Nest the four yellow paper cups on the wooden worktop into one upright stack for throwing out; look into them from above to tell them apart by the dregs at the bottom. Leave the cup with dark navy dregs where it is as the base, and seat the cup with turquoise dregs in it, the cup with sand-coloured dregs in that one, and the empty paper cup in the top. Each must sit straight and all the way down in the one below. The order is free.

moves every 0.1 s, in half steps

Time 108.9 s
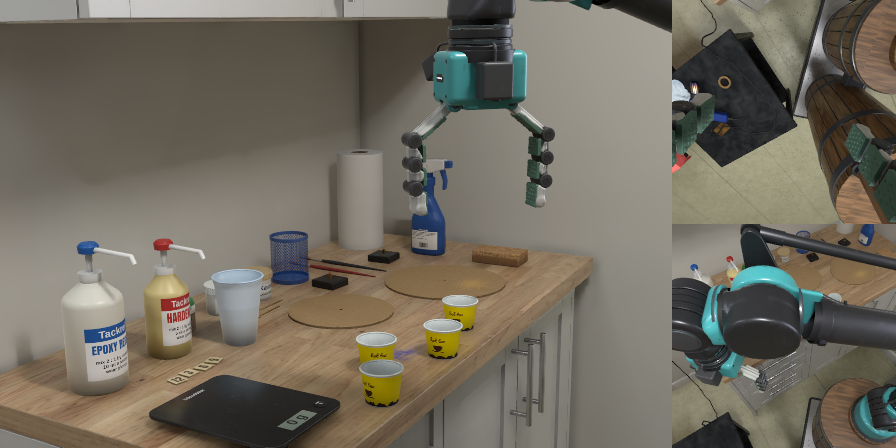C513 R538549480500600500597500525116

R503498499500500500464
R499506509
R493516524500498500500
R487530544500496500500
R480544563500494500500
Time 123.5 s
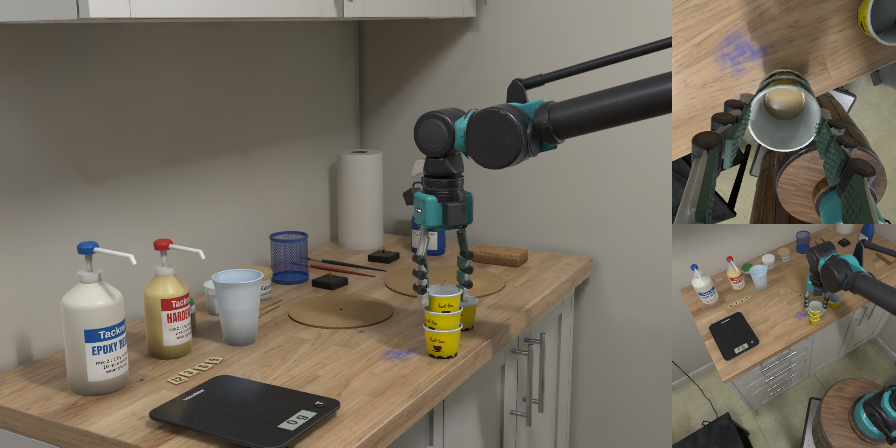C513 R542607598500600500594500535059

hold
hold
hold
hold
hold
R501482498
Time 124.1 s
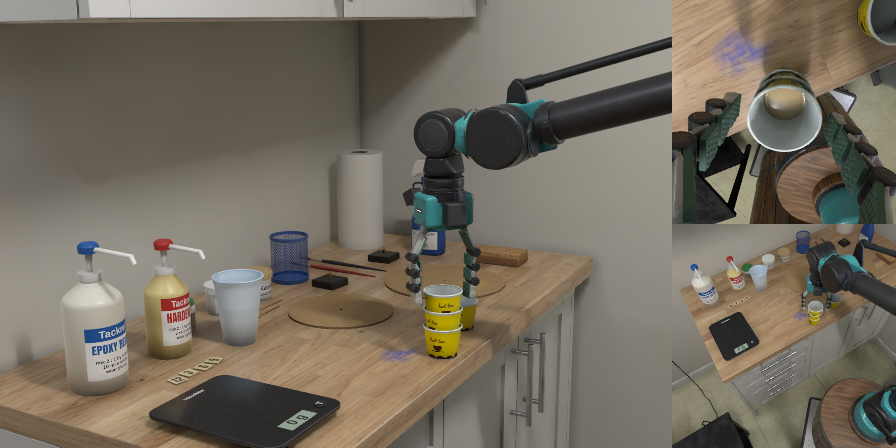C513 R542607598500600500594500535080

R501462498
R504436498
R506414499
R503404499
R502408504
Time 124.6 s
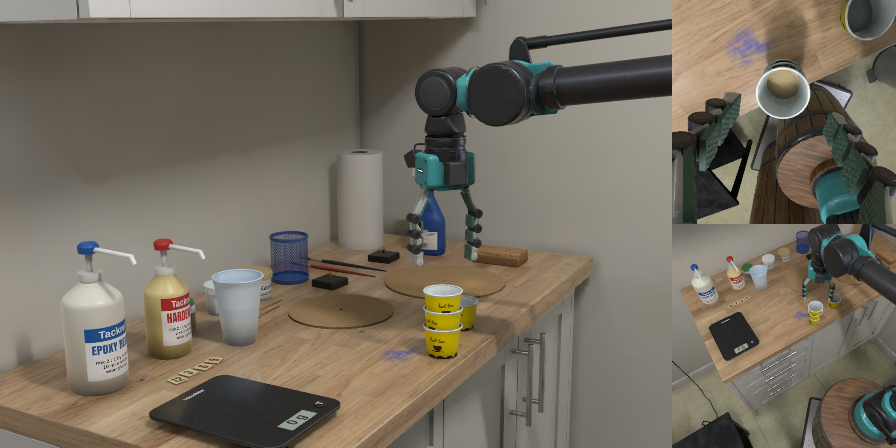C513 R543589598500600500594500535080

R511434524
R519466547
R521512562500498500500
R519550568
R519566568
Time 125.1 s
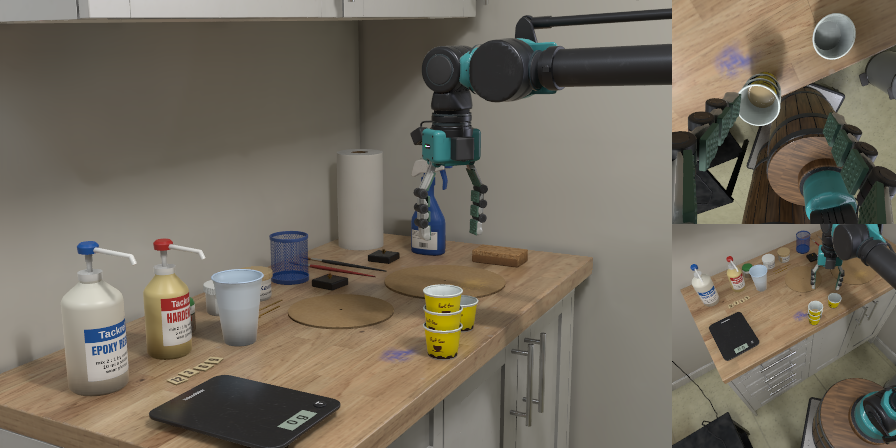C513 R547585611500600499593501536080

R523566563503498499500
R524568562
R523568556
R520562549500498500500
R517550540
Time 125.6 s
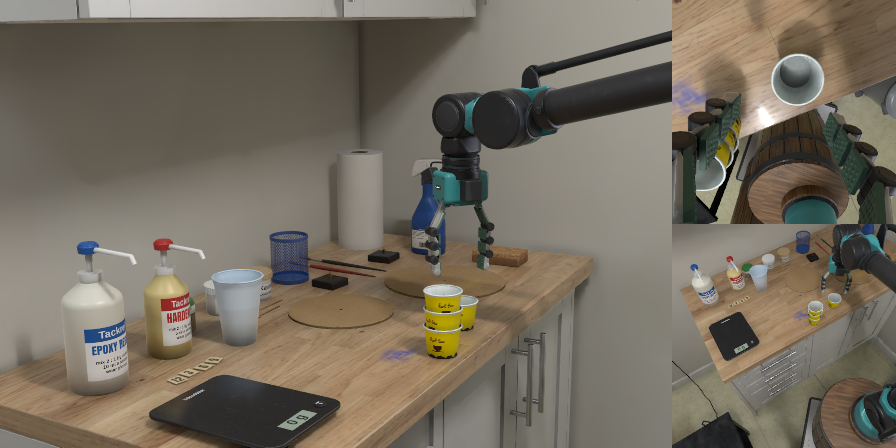C513 R553605627499600499593501538080

R512536525
R505524511
R502512504
hold
hold
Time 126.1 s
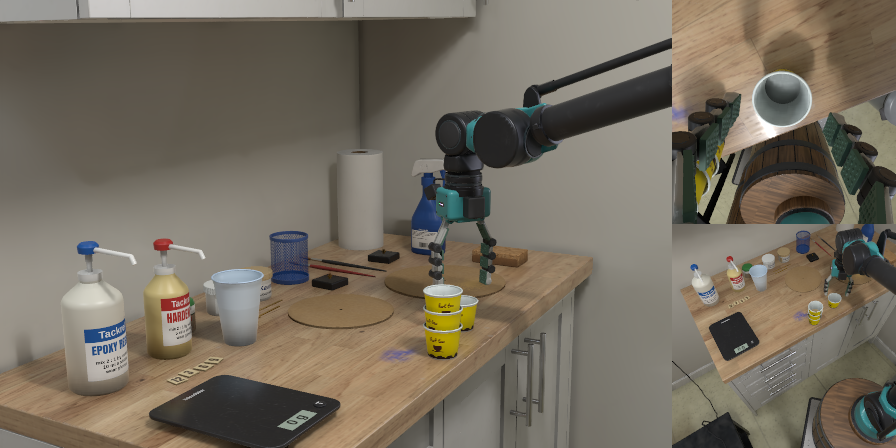C513 R554611631500600499592501538080

hold
hold
R498510499
R498526499
R498534499
R498534499
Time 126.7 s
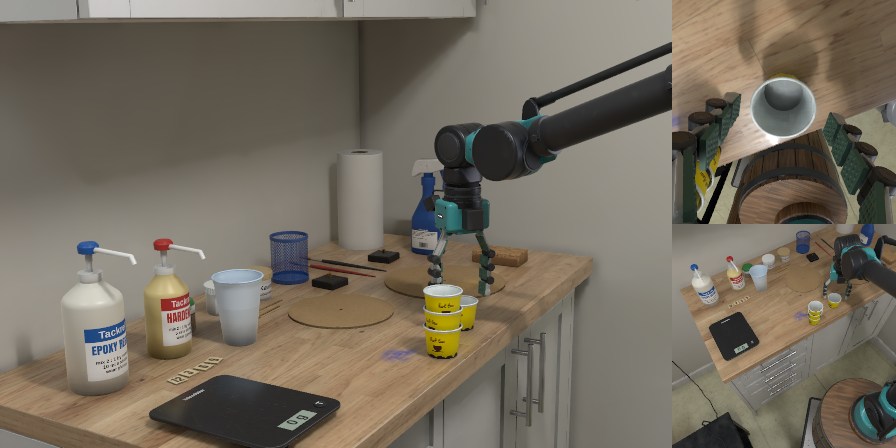C513 R554617631500600500592501538080

R500526500
R501516498
R501506498
hold
R501498498500500500476
hold
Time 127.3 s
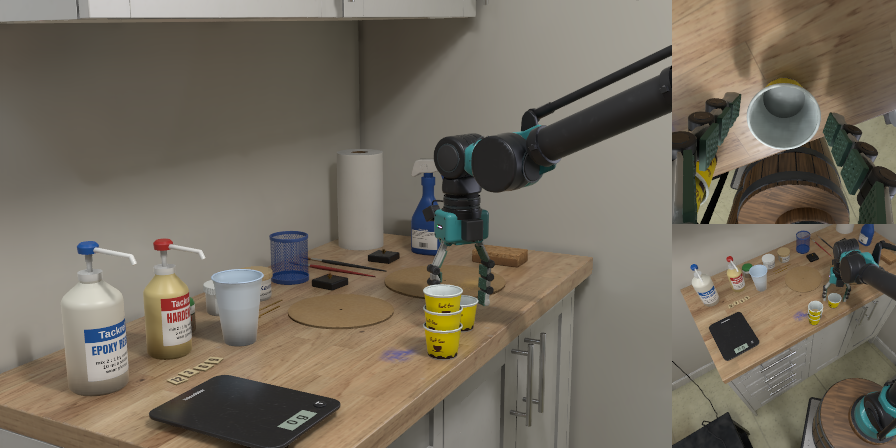C513 R554621631500600500592501538080

hold
hold
hold
hold
hold
hold
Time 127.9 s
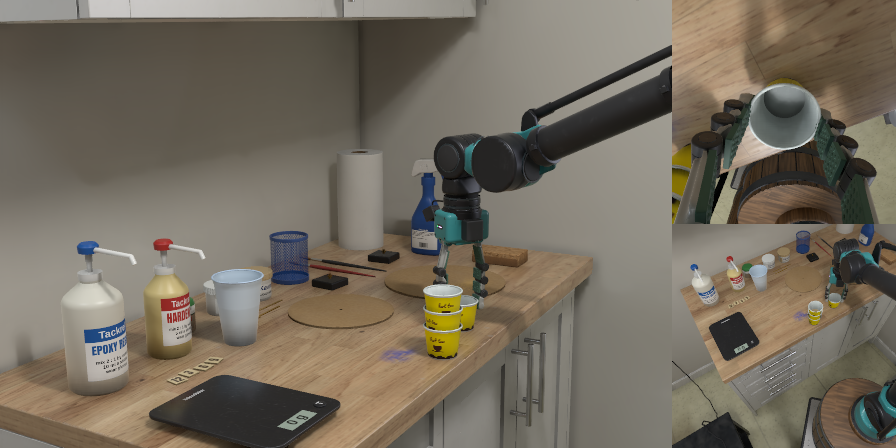C513 R554621631500600500592500538057

R501482498
R501464498
R502448494
R499434487
R495418475
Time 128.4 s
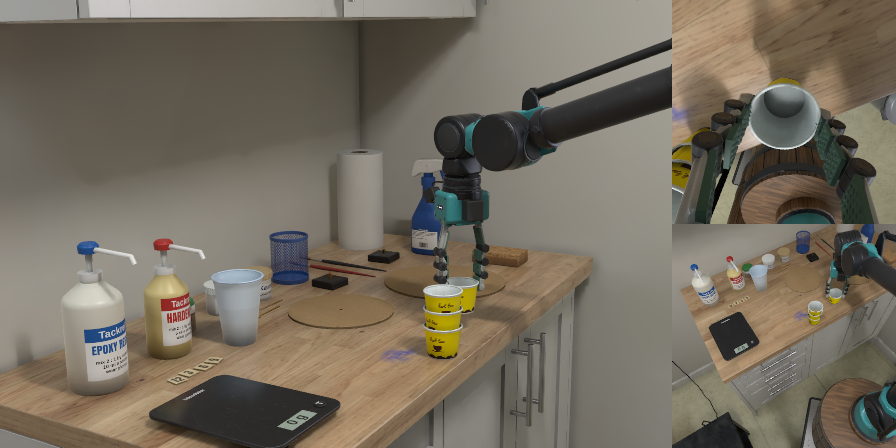C513 R553610630500600499592500538057

R489412462
R483418443
R476430428
R473448417
R471466413
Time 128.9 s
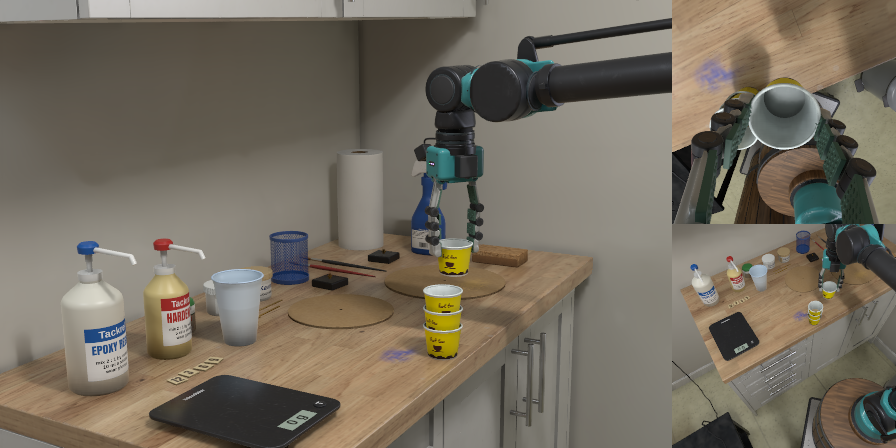C513 R548590614500600500592500538057

R476486421
R479500433
R486508452
R491510470
R497506486
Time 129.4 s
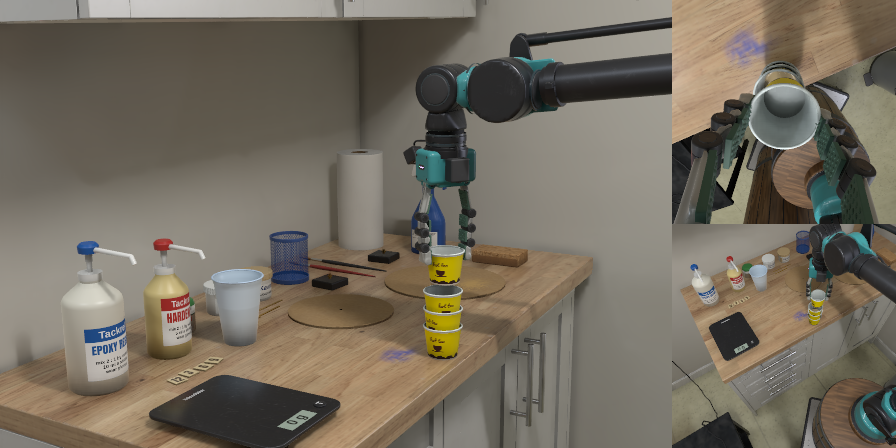C513 R543590599500600500593500538057

hold
hold
R498510499
R497522498
R498528499
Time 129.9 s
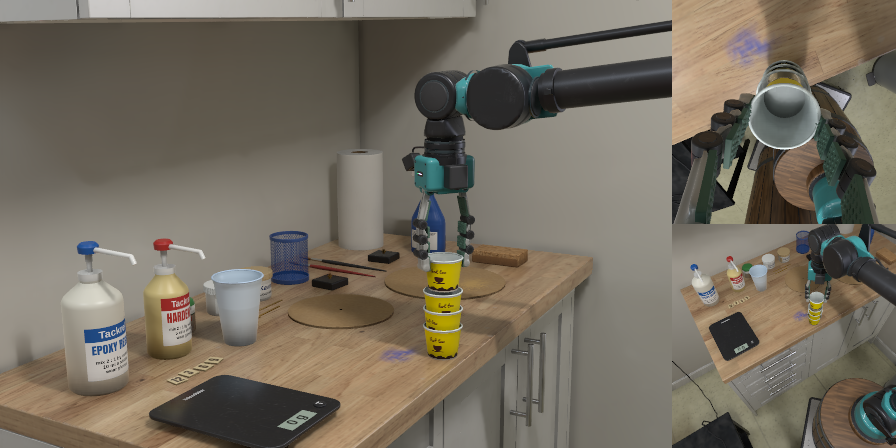C513 R542593598500600500592500538057

R500528500
R500524500
R501518498500500500523
R501508498
hold
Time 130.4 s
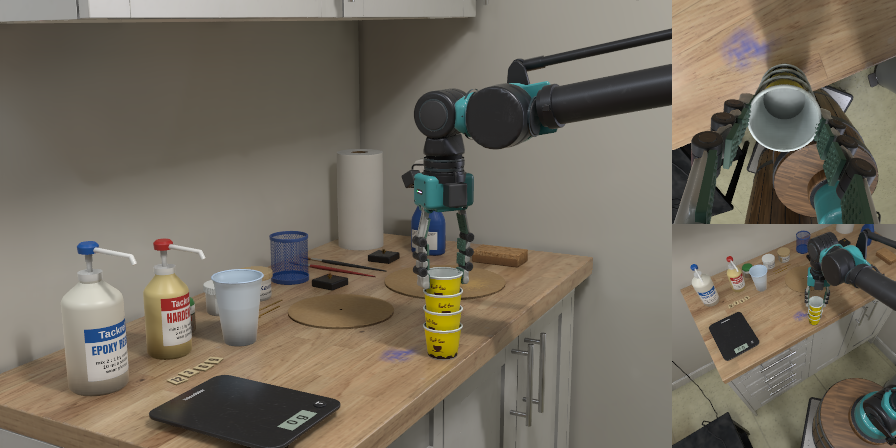C513 R542599598500600499592500538056

hold
hold
hold
hold
hold
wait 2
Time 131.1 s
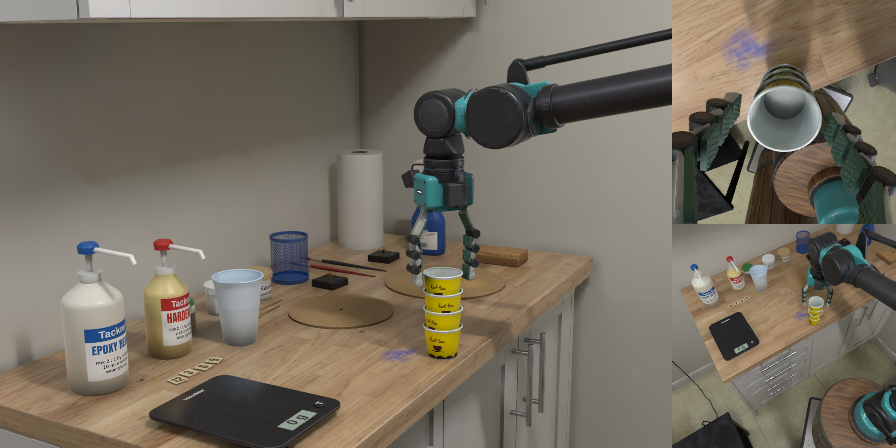C513 R542599598500600499592500538080

R501478498
R503454495
R507430486
R511412476
R516414465
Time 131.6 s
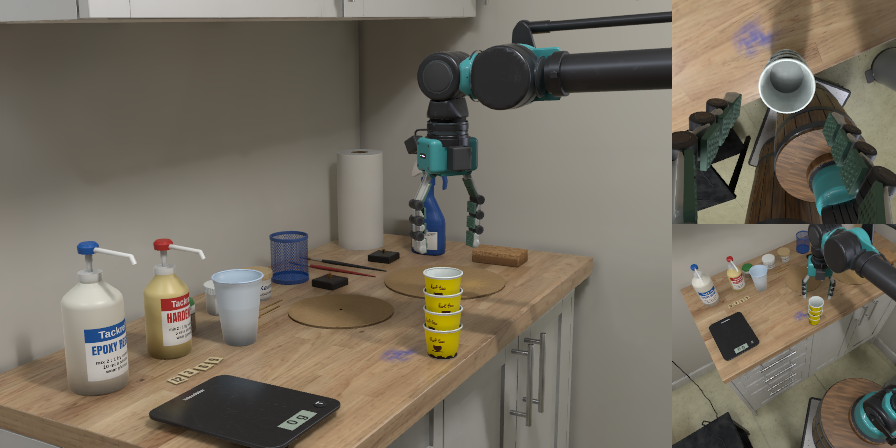C513 R544583594500600500592500538080

R519428460
R517450463
R512470474
R507486486
hold
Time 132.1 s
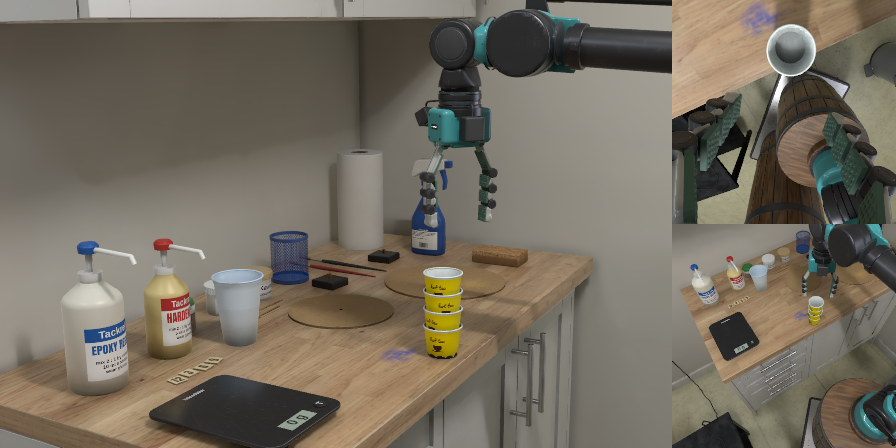C513 R547573587500600500592500538080

hold
hold
hold
hold
hold
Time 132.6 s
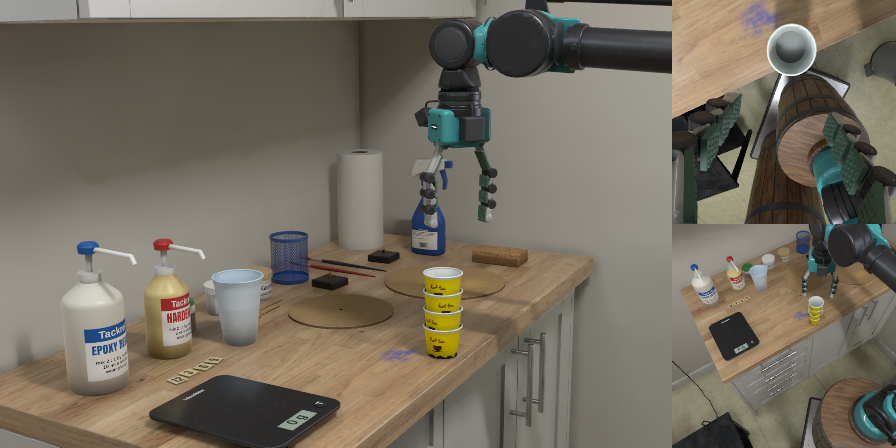C513 R547573588500600499592500538080

hold
hold
